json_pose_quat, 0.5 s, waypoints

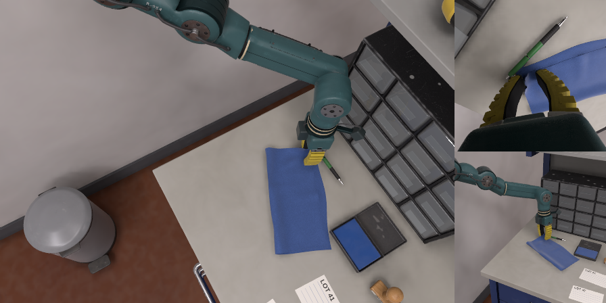R 360 301 16, 9 -5 -99, 88 -46 10, 25. Camera 567 -57 863, -34 20 -92, 49 87 1
{"arm": {"position": [0.360, 0.301, 0.016], "rotation": [0.044, 0.854, 0.517, 0.025], "gripper": 0.025}}

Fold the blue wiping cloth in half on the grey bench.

{"arm": {"position": [0.347, 0.304, 0.023], "rotation": [-0.013, 0.855, 0.518, -0.012], "gripper": 0.057}}
